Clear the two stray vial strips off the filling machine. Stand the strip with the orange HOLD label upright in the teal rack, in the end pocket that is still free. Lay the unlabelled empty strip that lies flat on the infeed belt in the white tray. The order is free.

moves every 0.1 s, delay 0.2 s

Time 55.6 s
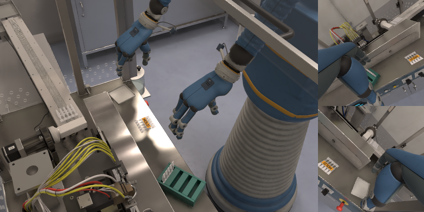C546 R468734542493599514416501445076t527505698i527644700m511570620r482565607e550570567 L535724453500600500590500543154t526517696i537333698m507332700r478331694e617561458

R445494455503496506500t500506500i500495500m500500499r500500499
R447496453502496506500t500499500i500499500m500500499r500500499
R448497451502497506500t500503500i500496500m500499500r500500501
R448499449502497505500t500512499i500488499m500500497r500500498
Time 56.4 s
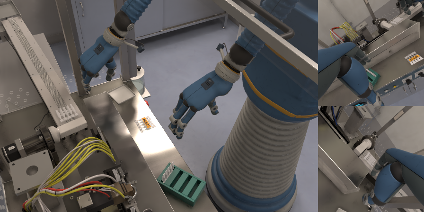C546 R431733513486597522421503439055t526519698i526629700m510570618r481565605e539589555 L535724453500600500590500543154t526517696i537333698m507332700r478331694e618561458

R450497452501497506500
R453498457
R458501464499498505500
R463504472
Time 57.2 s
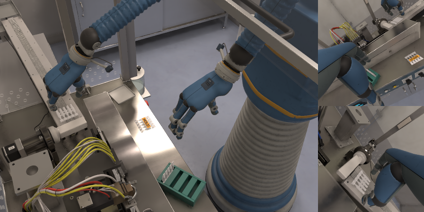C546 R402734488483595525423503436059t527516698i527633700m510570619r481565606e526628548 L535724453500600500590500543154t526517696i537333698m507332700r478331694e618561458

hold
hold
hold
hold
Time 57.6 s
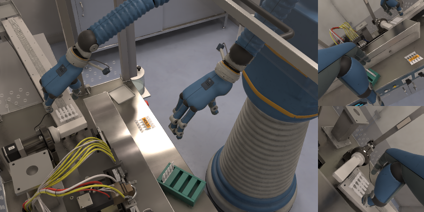C546 R399735487481595524423500436059t527516698i527633700m510570619r481565606e525634548 L535724453500600500590500543154t526517696i537333698m507332700r478331694e618561458

R505503500t500499500i500501500
R506508500t500498500i500502500
R507516500
R507523501
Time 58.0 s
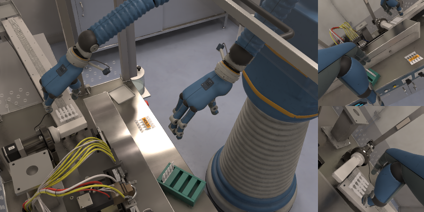C546 R399735487480595523423500436060t526516698i527634700m510570619r481565606e525634548 L535724453500600500590500543154t526517696i537333698m507332700r478331694e618561458

R507525501
R506523501
R505518501
R504511500
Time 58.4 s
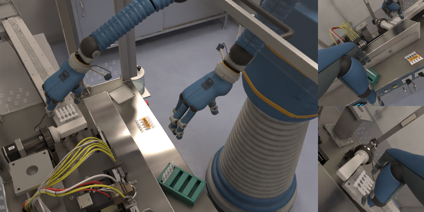C546 R400743487480595523423500436062t526515698i527635700m510570619r481565606e525637547 L535724453500600500590500543154t526517696i537333698m507332700r478331694e618561458

hold
hold
R505499501
Rt500505500i500495500
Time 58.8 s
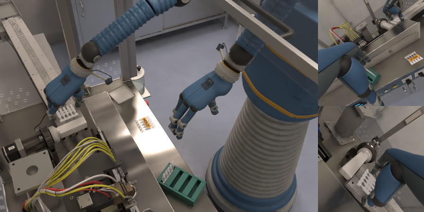C546 R400747487480595523423500436062t526514698i526635700m510570619r481565606e525641547 L535724453500600500590500543154t526517696i537333698m507332700r478331694e618561458

Rt500513500i500487500
hold
Rt501511500i500488500
Rt501500500i501498500
Rt501504500i501494500m500500497r500500497
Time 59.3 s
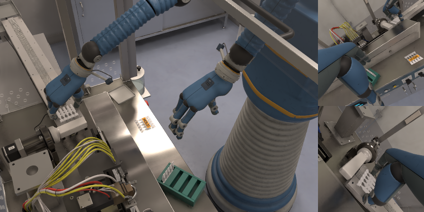C546 R400747486480595523423500436052t525521698i526629700m510570619r481565606e525641547 L535724453500600500590500543154t526517696i537333698m507332700r478331694e618561458

Rt502509499i502490499m500499495r500500495
Rt502510499i502489499m500499495r500500495
Rm500500495r500500495
Rm501500495r500501495
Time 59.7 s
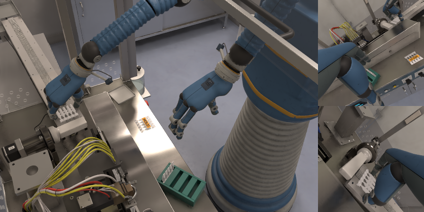C546 R400747486480595523423500436052t525521698i526628700m510570616r481565603e525641546 L535724453500600500590500543154t526517696i537333698m507332700r478331694e618561458

R505499501i501489499m501500495r500501495
R504499501m500500495r500501496
R504498501m500500495r500501496
R504496501500500501500m500500495r500501496
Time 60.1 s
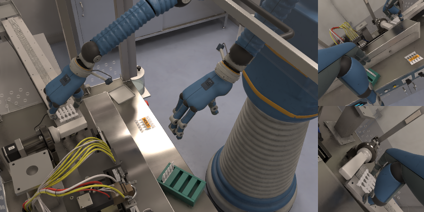C546 R400747486480595524423500436051t526522698i526628700m511569609r481566596e525642546 L535724453500600500590500543154t526517696i537333698m507332700r478331694e618561458

R504493501
R505487502m500502497r500502497
R507477504
R510468506t500511499i501488499m500502498
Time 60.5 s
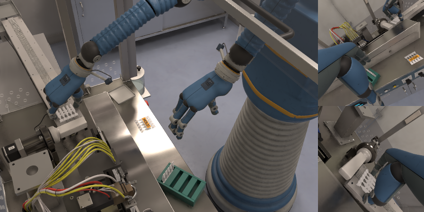C546 R399746486480595524423500436050t526522698i526628700m511569604r481567592e525642546 L535724453500600500590500543154t526517696i537333698m507332700r478331694e618561458

R511462507
R513464508
R512470508
R509479507
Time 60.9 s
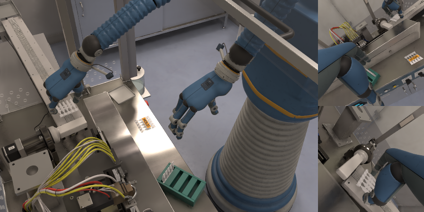C546 R401738488479595523423498436049t526524698i526625699m511572601r481569590e526630547 L535724453500600500590500543154t526517696i537333698m507332700r478331694e618561458

R506488504
hold
hold
hold
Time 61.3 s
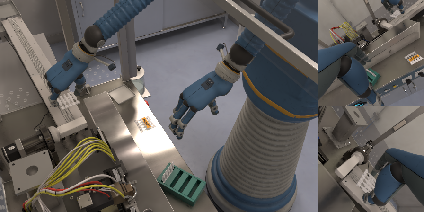C546 R403731490479595523423498436049t526524698i526625699m511572601r481569590e528620548 L535724453500600500590500543154t526517696i537333698m507332700r478331694e618561458

hold
hold
hold
R504497499t502511499
R505496499
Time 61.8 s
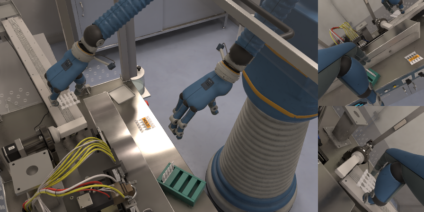C546 R403731490480595524423499436049t526524698i526625699m511572601r481569590e528621548 L535724453500600500590500543154t526517696i537333698m507332700r478331694e618561458

R505495499
hold
hold
hold
hold
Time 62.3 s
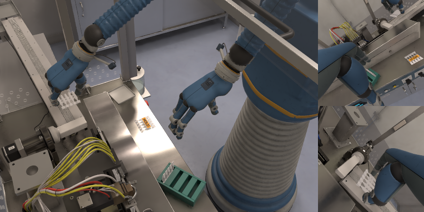C546 R404730490479595524423499436049t527524698i526625699m511572601r481569590e528619548 L535724453500600500590500543154t526517696i537333698m507332700r478331694e618561458

R505498505
R509498511
R517497523501499501500
R525498535502499501500
R532498547503498501500
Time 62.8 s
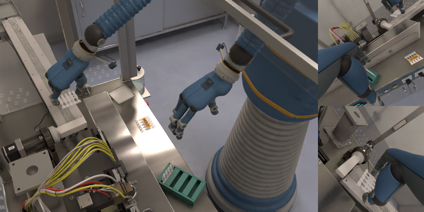C546 R405730491479595524423499436049t527524698i526625699m511572601r481569590e528618548 L535724453500600500590500543154t526517696i537333698m507332700r478331694e618561458

R537499556503498501500
R539500560504498501500
R539501561504499500500
R542502559505499500500
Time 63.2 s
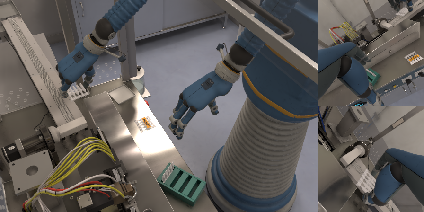C546 R413730504476594525425498434049t527524698i526625699m511572601r481569590e533603551 L535724453500600500590500543154t526517696i537333698m507332700r478331694e618561458

R545501556506499499500
R551499552506499499500
R554497549506499500500
R556498547506499500500e525481485
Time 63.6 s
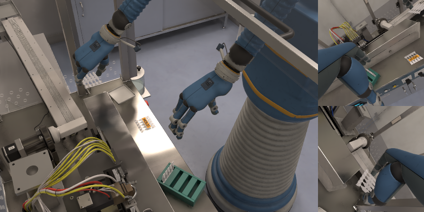C546 R425730524472592526426497433049t527524698i526625699m511572601r481569590e540590552 L535724453500600500590500543154t526517696i537333698m507332700r478331694e618561458

R556502546506499500500e524487482
R552511541506499500500e518498477
R546522535506499500500
R535537524507498500500
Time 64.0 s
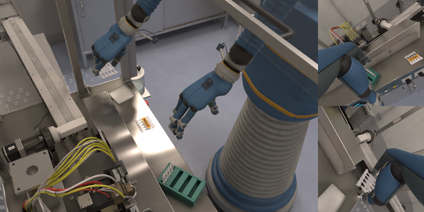C546 R442729539469590530428498431049t527524698i526625699m511572601r481569590e550581548 L535724453500600500590500543154t526517696i537333698m507332700r478331694e617561458

R523550514507498501500e488541471
R511562505507498501500e475551480
R501566500507498502500e467555489
R498563497e470556489
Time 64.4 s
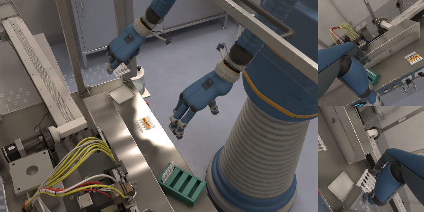C546 R454739549466588533430500429049t527524698i526625699m511572601r481569590e553586539 L535724453500600500590500543154t526517696i537333698m507332700r478331694e617561458

R498555495504499502500e474551492
R500542495e479541497
R502530496501499501500e482530502
R502516498e487519504
